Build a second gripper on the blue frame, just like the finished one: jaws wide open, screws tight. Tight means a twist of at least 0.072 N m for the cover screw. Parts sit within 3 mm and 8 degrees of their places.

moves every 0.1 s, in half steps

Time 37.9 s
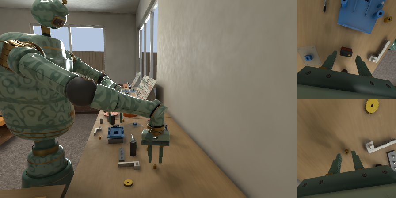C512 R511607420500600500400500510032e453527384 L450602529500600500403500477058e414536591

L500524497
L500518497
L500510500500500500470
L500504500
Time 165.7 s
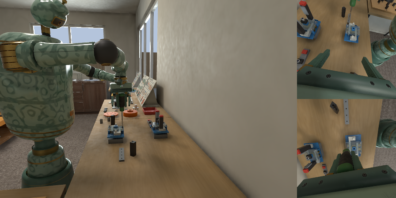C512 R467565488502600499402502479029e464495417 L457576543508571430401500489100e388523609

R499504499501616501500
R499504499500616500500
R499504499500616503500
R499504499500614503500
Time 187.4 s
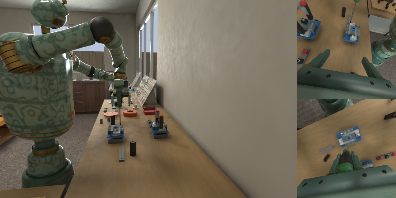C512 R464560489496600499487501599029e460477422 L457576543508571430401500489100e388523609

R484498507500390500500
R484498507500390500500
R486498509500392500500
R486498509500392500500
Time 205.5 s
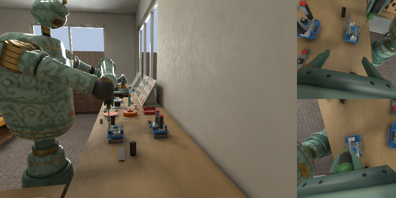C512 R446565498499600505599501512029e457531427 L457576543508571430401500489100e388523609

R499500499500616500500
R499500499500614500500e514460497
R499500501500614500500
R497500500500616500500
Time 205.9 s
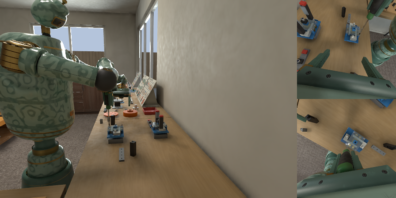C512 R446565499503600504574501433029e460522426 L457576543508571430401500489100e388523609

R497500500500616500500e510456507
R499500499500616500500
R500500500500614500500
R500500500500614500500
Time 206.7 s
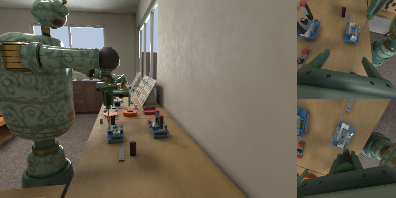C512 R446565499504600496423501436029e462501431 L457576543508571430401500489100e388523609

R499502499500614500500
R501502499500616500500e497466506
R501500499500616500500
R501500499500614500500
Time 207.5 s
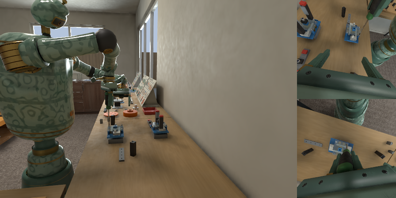C512 R446565499496600496447501585029e460484434 L457576543508571430401500489100e388523609

R499502499501614499500e493470499
R500502497500616500500
R500502497500614500500
R499502499500614500500
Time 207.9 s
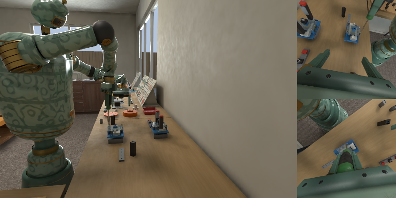C512 R446565498494600502529500596029e458476434 L457576543508571430401500489100e388523609

R499502499499614499500
R499502499499616499500
R497502500497608500500e445426550
R500502500499566499500e448440550
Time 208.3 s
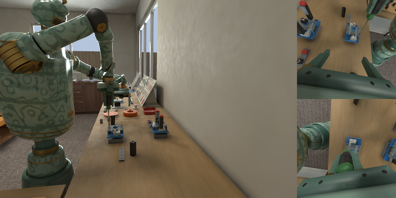C512 R446565498496600505589501546029e451464440 L457576543508571430401500489100e388523609

R499502499499524499500
hold
hold
R499494499500470500500
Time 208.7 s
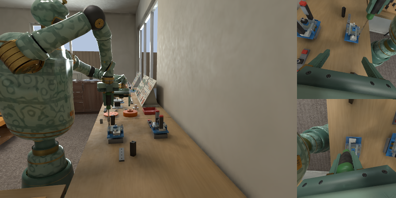C512 R446565498497600505590501543029e447460442 L457576543508571430401500489100e388523609

R499488499499440499500
R499486499500412500500
R500490497500392500500
R500494500500382500500
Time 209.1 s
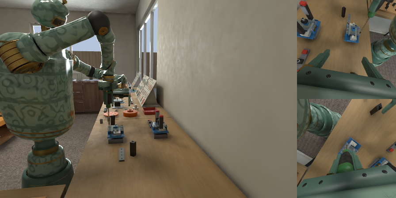C512 R446563498495600502551500586029e453467437 L457576543508571430401500489100e387523609

R499498501500382500500
R499500501500382500500
R500500500500380500500
R500500503500380500500
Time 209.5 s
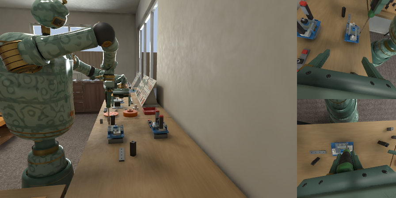C512 R446563498495600497456500590029e458478434 L457576543508571430401500489100e387523609

R500500503500382500500
R499500501499382499500
R500498500500382497500
R497498500500382500500
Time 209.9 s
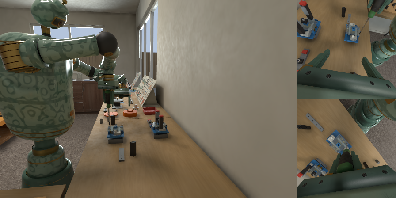C512 R446563499499600495406501534029e461487434 L457576543508571430401500489100e388523609

R499500499500382500500
R499500499500380500500
R499498499500380500500
R499498499500382500500
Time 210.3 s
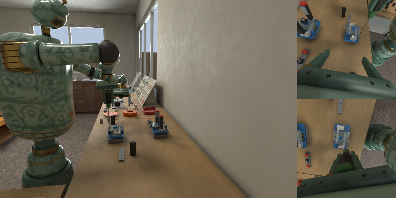C512 R446563499503600496420501440029e462495432 L457576543508571430401500489100e388523609

R497500500500382500500
R497500500501380499500
R499500499501380499500e500554486
R499498499500382500500
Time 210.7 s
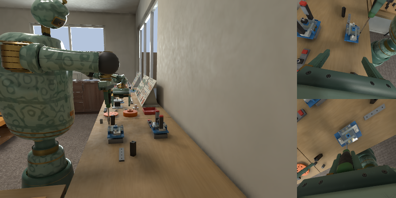C512 R446563499505600501496501400029e463505429 L457576543508571430401500489100e387523609

R499498499499382499500
R500498500500382497500e496552490
R500498500500382500500
R501500499500380500500
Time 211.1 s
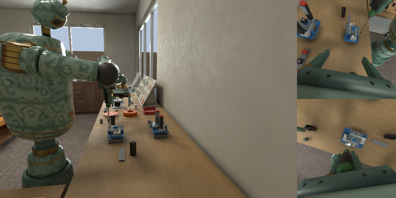C512 R446562498503600504574501433029e462516427 L457576543508571430401500489100e388523609

R500500500500380500500e487550496
R497500500500382500500
R497500500500382500500
R499502499500380500500e483546509
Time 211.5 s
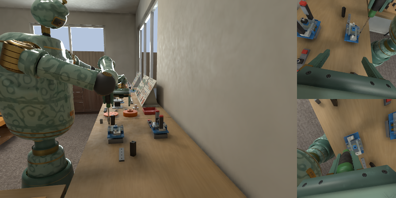C512 R446562498498600505599501515029e459526427 L457576543508571430401500489100e388523609

R499502499500388500500
R500502500500430500500
hold
hold
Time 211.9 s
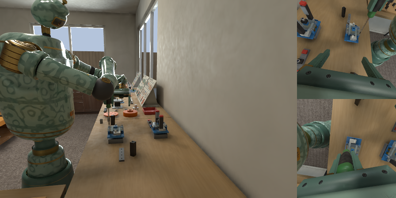C512 R446563498496600504584501554029e457531428 L457576543508571430401500489100e388523609

R499498499501500499500
hold
hold
R500508500499502501500
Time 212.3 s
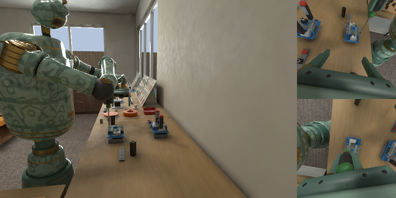C512 R446563498497600505584500555029e457531428 L457576543508571430401500489100e388523609

R501516501499510501500
R500512500500548500500
R499502499500590500500e510478490
R500500497499612499500
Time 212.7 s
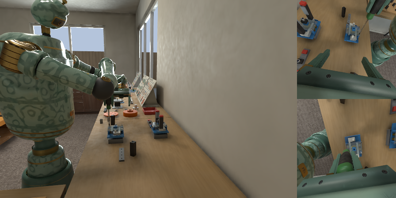C512 R446565498499600506599501512029e457530427 L457576543508571430401500489100e388523609

R500500500500616500500
R501500499500616500500e514462497
R500500497499616501500
R500500497500614500500
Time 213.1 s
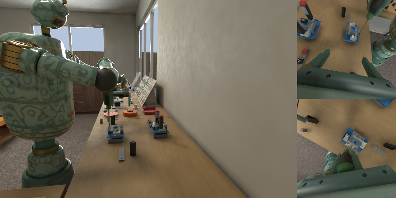C512 R446565498503600505574501433029e460522426 L457576543508571430401500489100e388523609

R500500497500614500500e510454507
R499500499499616501500
R499500499497616500500
R500500500497616500500e504454516
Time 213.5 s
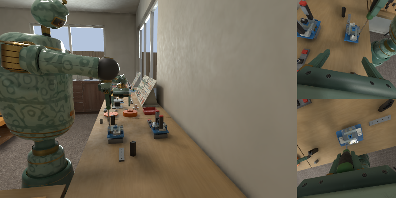C512 R446565498505600501498501400029e462511428 L457576543508571430401500489100e388523609

R500502500500616500500
R499502499500614500500
R499502499500614500500
R499502499500616500500
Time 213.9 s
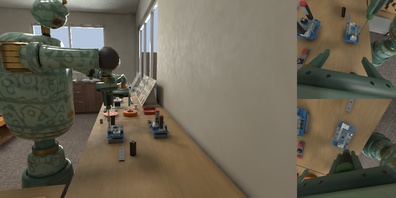C512 R446565498504600497423501436029e463501430 L457576543508571430401500489100e388523609

R500500500500616500500
R500500500499614501500e496464510
R499500499499614501500
R499502499500616500500
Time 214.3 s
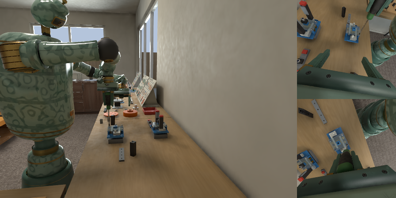C512 R446565498500600495401500515029e462493432 L457576543508571430401500489100e388523609

R497502500499616499500
R499502499499616499500
R500502500500614500500
R501502499500614500500e493468501
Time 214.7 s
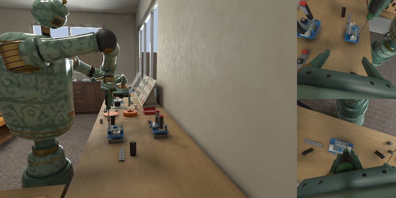C512 R446565499496600497447500585029e460484434 L457576543508571430401500489100e388523609

R501502499500616500500
R500502500499616499500
R500502500499614499500
R500502500499614499500
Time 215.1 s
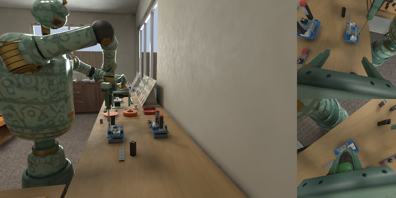C512 R446565499494600501529501596029e457476435 L457576543508571430401500489100e388523609

R500502497499614499500
R501502499499616499500
R499502499499608499500e452434543
R499500499499568499500e456448541
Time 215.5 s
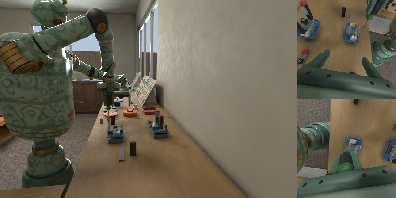C512 R446565498496600505589501546029e451464440 L457576543508571430401500489100e388523609

hold
hold
hold
R500494500500472500500
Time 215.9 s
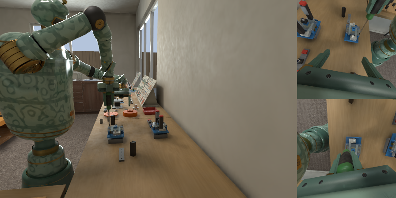C512 R446565498497600505590501544029e448461442 L457576543508571430401500489100e388523609

R500486500500442500500
R500484500500414500500
R499490499500394500500
R497496500500384500500
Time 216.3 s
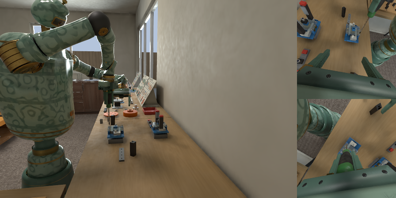C512 R446563498495600502542501591029e453467437 L457576543508571430401500489100e388523609

R497498500500384500500
R499500499500384500500
R500500497500384500500
R499500499500384500500
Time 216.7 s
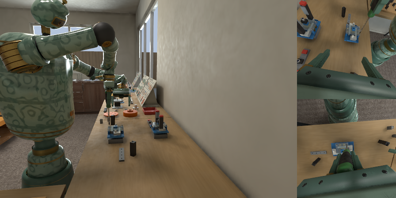C512 R446563498495600497459501591029e458478434 L457576543508571430401500489100e387523609

R499500499500384500500
R499500499500382500500
R500498500500382500500
R500498500500384500500
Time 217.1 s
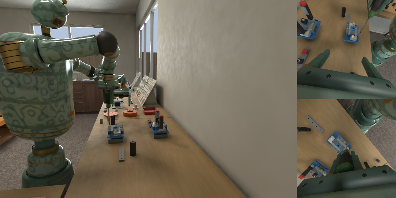C512 R446563498499600495404500527029e461487433 L457576543508571430401500489100e388523609

R500500500500384500500
R500502500500384500500
R500502500501392499500
R500502500500430497500
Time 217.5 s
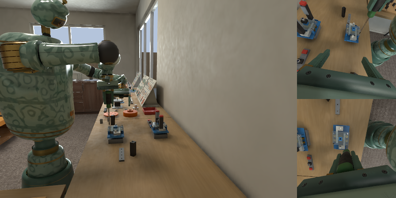C512 R447563498503600496414501450029e462495431 L457576543508571430401500489100e388523609

hold
R499500499500496500500
R499498499
hold
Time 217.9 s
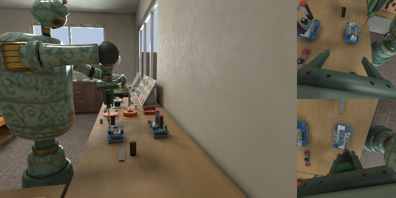C512 R446563498504600496416501445029e462496431 L457576543508571430401500489100e388523609

hold
hold
R499508501499502501500
R499514501497506500500
R499510501499530499500
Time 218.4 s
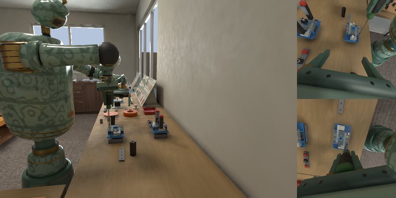C512 R446565499503600495415500447029e462497432 L457576543508571430401500489100e388523609

R499502499500556500500
R499500499500568500500
R499500499500564500500
R499500499500540500500
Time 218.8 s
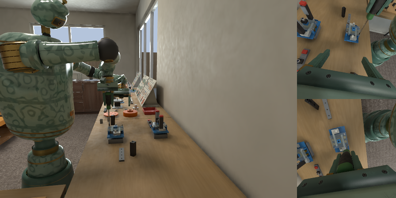C512 R446565499501600494401501489029e462492433 L457576543508571430401500489100e388523609

hold
hold
R500500500499536501500
R499500501499574501500
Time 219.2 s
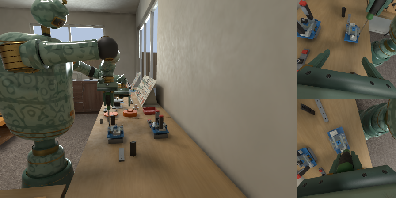C512 R446565499500600494400500505029e461491433 L457576543508571430401500489100e388523609

R497500500500588500500e496478504
R499500499500588500500
R499500499500590500500
R499500499499590501500
